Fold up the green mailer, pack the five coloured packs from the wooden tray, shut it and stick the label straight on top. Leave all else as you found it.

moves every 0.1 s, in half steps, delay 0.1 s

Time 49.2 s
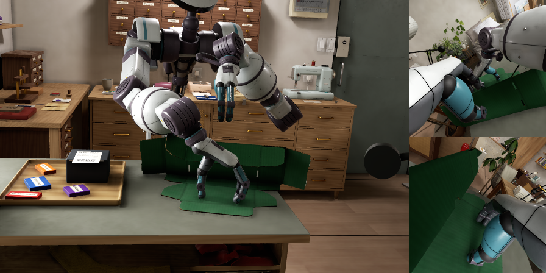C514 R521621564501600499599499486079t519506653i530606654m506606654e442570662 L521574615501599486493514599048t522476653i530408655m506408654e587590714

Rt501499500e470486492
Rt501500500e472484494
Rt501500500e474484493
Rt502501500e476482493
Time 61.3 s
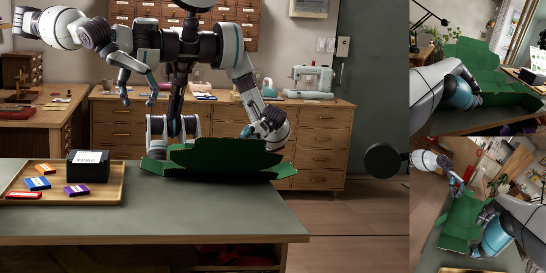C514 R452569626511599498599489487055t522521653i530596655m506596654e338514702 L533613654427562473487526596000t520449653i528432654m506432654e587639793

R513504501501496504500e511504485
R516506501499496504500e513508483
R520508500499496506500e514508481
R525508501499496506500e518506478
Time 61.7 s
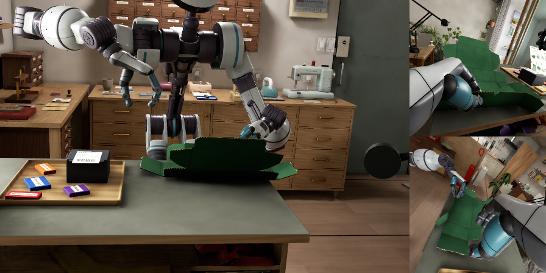C514 R455570626508600498599492489055t522521653i530596655m506596654e340515699 L533613654427562473487526596000t520449653i528432654m506432654e587639793

R531510502499494506500e519510475
R535512503497494507500e521516473
R538512504497492507500e524516470
R542512503497492507500e528516467
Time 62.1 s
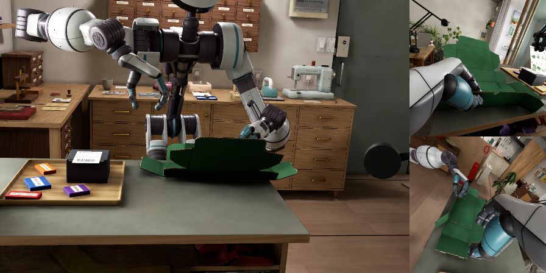C514 R461572626503600497600497493055t522521653i530596655m506596654e345517694 L533613654427562473487526596000t520449653i528432654m506432654e587639793

R546516504497492507500e531520465
R548518506497492507500e533528464 Le500504500
R552516505499494506500e535532464
R554516505499494504500e537538463
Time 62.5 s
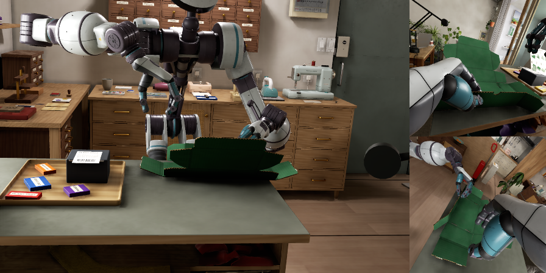C514 R470575627498600496600502499055t522521653i530596655m506596654e352523686 L533613654427562473487526596000t520449653i528432654m506432654e587639793

R555520507499494504500e536546466
R555520509497494503500e538548467
R555520509e540550469
R555518509498496500500e541554471
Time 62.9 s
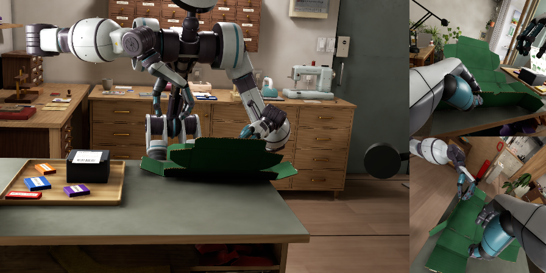C514 R482578629496600495600504503055t522521653i530596655m506596654e360532679 L533613654427562473487526596000t520449653i528432654m506432654e587639794

R553520509e541560473
R551520508e540564477
R548520506500500498500e537566482
R544518507499502496500e536566486
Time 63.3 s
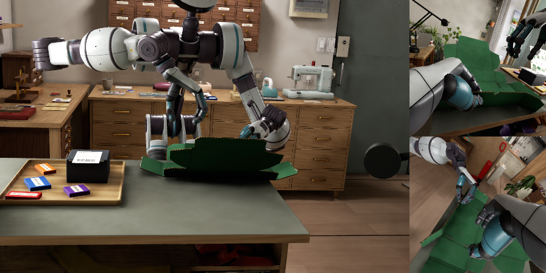C514 R492582630496600494600505504055t522521653i530596655m506596654e368545674 L533613654427562473487526596000t520449653i528432654m506432654e587639793

R542518505e533570491
R538516504499504496500e533566493
R533518503501506496500e532566497
R529518502501506496500e529564500
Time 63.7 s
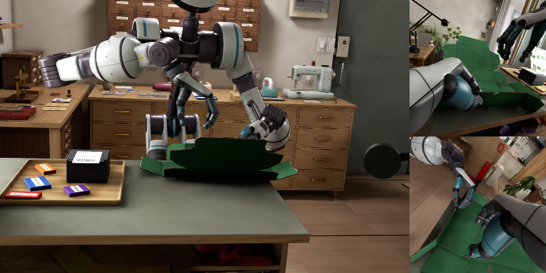C514 R501586631498600494600502502055t522521653i530596655m506596654e375558672 L533613654426562473487526596000t521449653i528432654m506432654e587640793

R525516501503506495500e527558502 Lt504468485m501512493
R521518502503506495500e526558505
R516514499503508495500e524554507
R514514499501508496500e521552510
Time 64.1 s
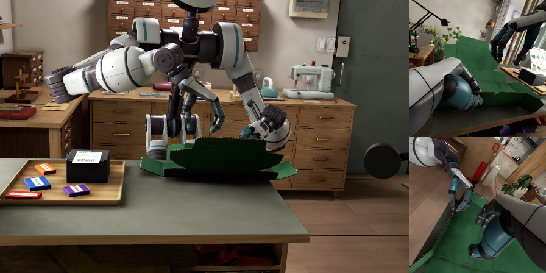C514 R506589632502600497600498497055t522521653i530596655m506596654e381570673 L533613654426562473487526596000t521449653i528432654m506432654e587640793

R510512498501508496500e517546511
R508512498502506498500e514538509
R505510497502506498500e512530508
R504508499502504498500e510524506
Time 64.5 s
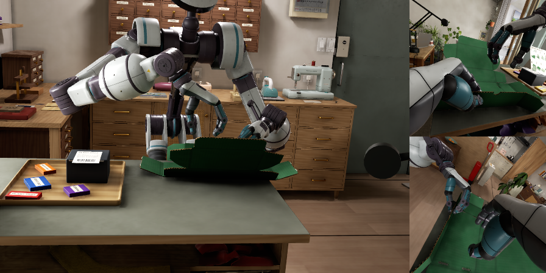C514 R508591631504600498600496492055t522521653i530596655m506596654e384579675 L533613654426562473487526596000t520449653i528432654m506432654e587639793

R502508500502504500500e507520505
Re505514503
R502502498
hold
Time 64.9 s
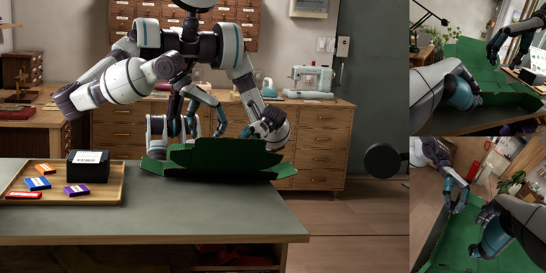C514 R508593631505600499599495490055t522521653i530596655m506596654e385582676 L533613654426562473487526596000t521449653i528432654m506432654e587640793

hold
hold
R502518500 Lt502482493i501512495m500507497
R504538499 Lt500498500i500501500m500501500
R508560500502500498500 Lt500501500i500499500m500499500
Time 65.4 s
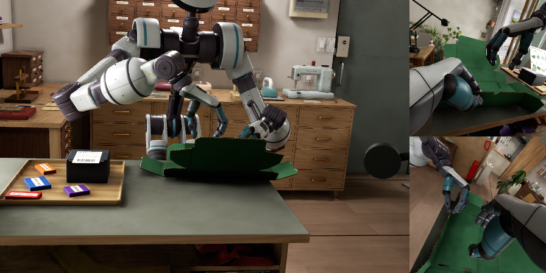C514 R508595631504600499599496490055t522521653i530596655m506596654e385583676 L533613654426562473487526596000t521449653i529432654m506432654e587640793

R510570500
R511576502 L498502500t500500499i500499499m500499499
R511572502 L500498500t500501500
R509562502 L511488504t500504500i499496500m500496500
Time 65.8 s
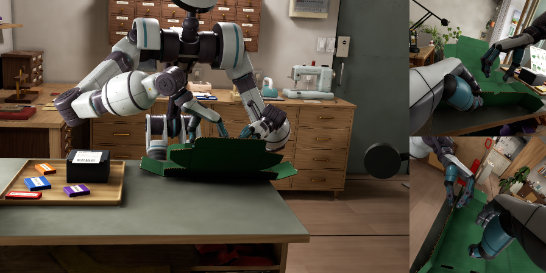C514 R510609631505600500599495490055t522521653i530596655m506596654e386590680 L533613654427562473487525596001t521452653i528430654m506430654e587640793

R504550501 L524472509t500510500i500491500m500491500
R500538500 L540454516t501513500i501489501m500489501
R500532500 L554446521500500502500t501512500i502490500m500489500
R500526500 L569452528507498505500m500494500
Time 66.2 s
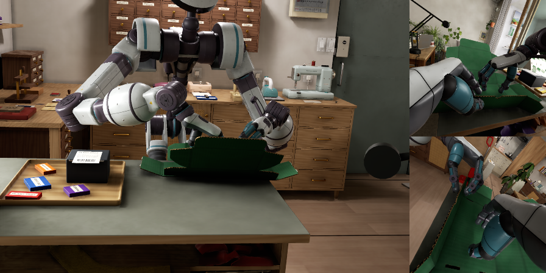C514 R511619631505600500599495490055t522521653i530596655m506596654e386593682 L539607656427562473487526596021t521462653i529421654m506420654e593636794

R500524502 L581466534514496509500m500498500e548470524
R498518500 L590478538517496511500e546470533
L592492538519496512500e543472540
Rt500499501 L589518534519498510500e536476543
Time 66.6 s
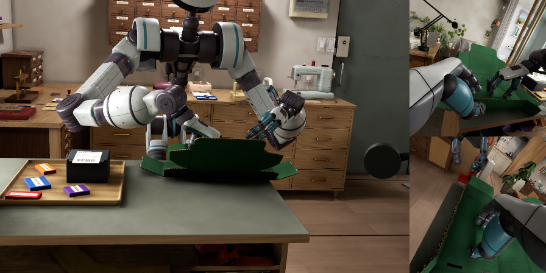C514 R511621632505600499599495490054t521521653i530596655m506596654e386594682 L555600664424560477483516597030t521467653i530417654m506417654e603630801

Rt500498501 L584540527517498511500
L572554519514498509500
L560554514511498506500
L544546507509498504500
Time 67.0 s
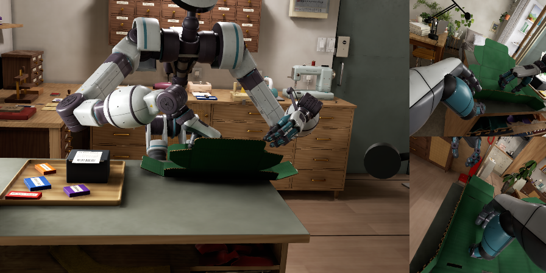C514 R511621632504600499599496490054t521521653i530596655m506596654e386593682 L571607670420557482480504598030t521467653i530417654m506417654e606628809

Rt500497501 L531532502
L516518501
L506506499502500500500
hold
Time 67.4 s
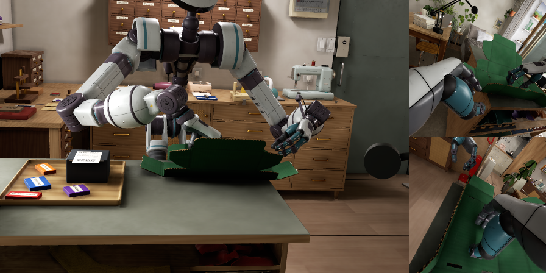C514 R511621632504600500599496490054t521521653i530596655m506596654e386593682 L577613671419556483480501598030t521467653i530417654m506417654e607627811

Rt500496501
L500502498
hold
L499502496
hold
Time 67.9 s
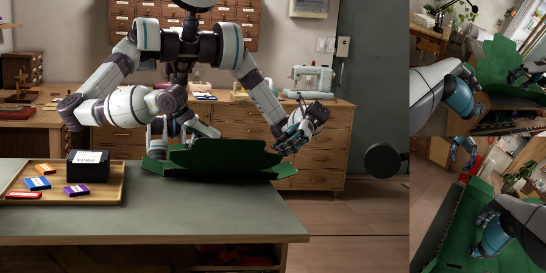C514 R511620632504600499599496490054t521521654i530596655m506596654e386593682 L577613671419556483479500598030t521467653i530417654m506417654e607627811

Rt500495500 L501502496
hold
hold
hold
L483518496t500497500i500502500m500503500
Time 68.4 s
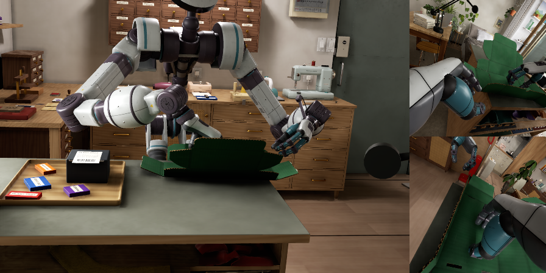C514 R511621632504600499599496490054t521521653i530596655m506596654e386593682 L577613670419556483479500598030t521467653i530417654m506417654e607627811

Rt500495500 L463532492t500495500i500503500m500505500
L442528488
L434510479t500496500i500503500m500505500
L441502462500504500500t500497500i500503500m500505500
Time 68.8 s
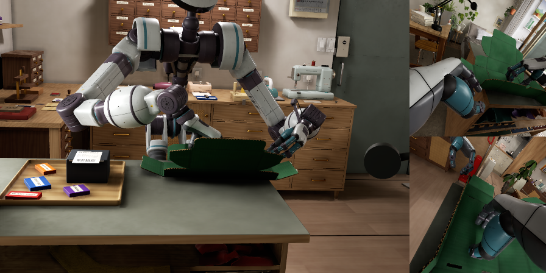C514 R511621632504600499599496490055t521521653i530596655m506596654e386593682 L569617669419556483480500598022t522463653i530419654m506421654e602631809

Rt500495501 L457502444500506500500t500497500i500503500m500505500e484512436
L479500429500508500500t500497500i500503500m500505500e489506419
Rt500494501 L489500421500508500500t500497500i500503500m500505500
L487500419500510500500t500497500i500503500m500505500
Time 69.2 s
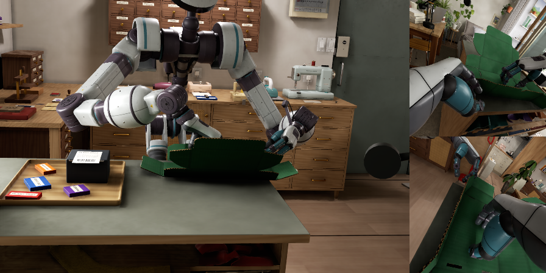C514 R511621632504600499599496490055t521521653i530596655m506596654e386593682 L561617658418556487484500599013t522459653i530424654m506427654e600632794

L475502423500512500500t500496500i500502501m500505500
L459500435500510500500i500502501m500505500
L445500446500508500500t499496500i500502501m500504500
L436502467t499496500i500504500m500503500
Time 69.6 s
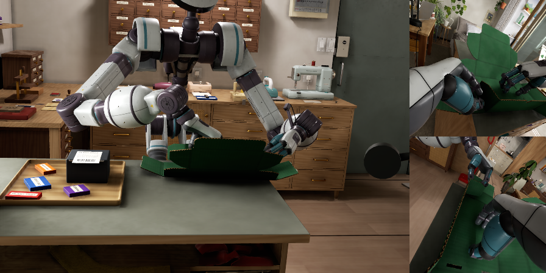C514 R511621631504600499599496490055t522520653i530596655m506596654e386593682 L555617644417555494492500600004t522455653i530428654m506433655e597630778

L435502483t500496500i500505500
L448502497t501496500i500505500
L467502499t501498500
L502500498t501493498i500505498m500503499
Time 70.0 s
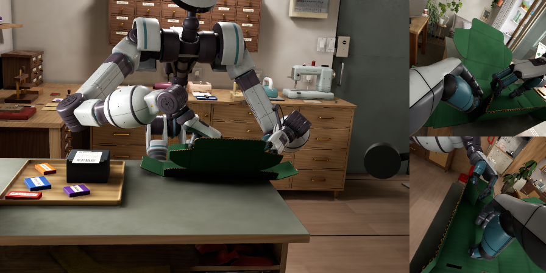C514 R511621632504600499599496490055t521521653i530596655m506596654e386593682 L543617641417556495494500600000t521450653i530433655m506436655e593632775

L534496497t502481493i500513495m500507497
L569490497t504470486i499520490m501510494
L589488497t505469484i499521489m501510494
L598484497t505470485i499522489
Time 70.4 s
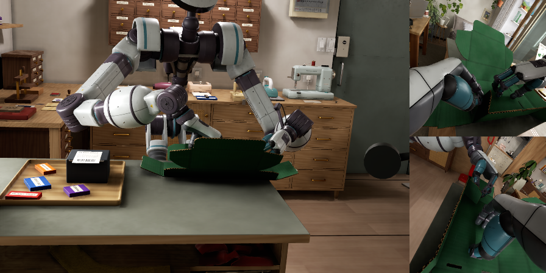C514 R511621632504600499599496490055t521521653i530596655m506596654e386593682 L552616641417556494493500600000t520446652i528435654m506439653e598629776

L596484492500502500500i502522490
L585486469500504500500
Rt500494501 L573490441500508500500
L554494417502510498500
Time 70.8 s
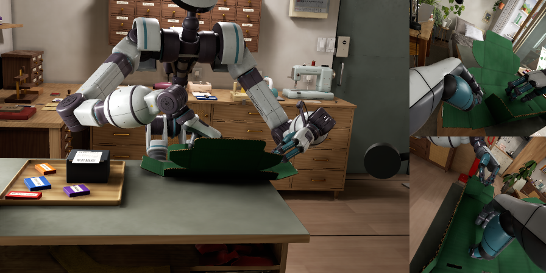C514 R511621632504600499599496490055t521520653i530596655m506596654e386594682 L570612637417555496495500600000t520445651i527434654m506439653e604623769

L537498404502512498500
L527498396500512498500
L520502395500510498500
L513512399500508498500
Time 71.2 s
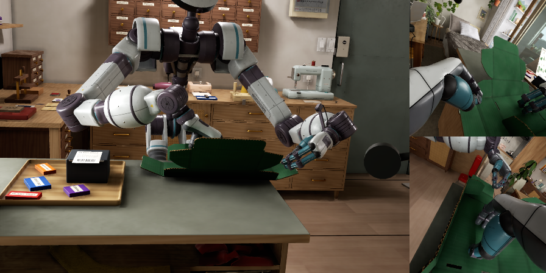C514 R511621632504600499599496490055t521520653i530596655m506596654e386593682 L578612618417555504504500600000t520445651i527434654m506439653e602611746

L503526407
L485534421
L465534440
L444526469
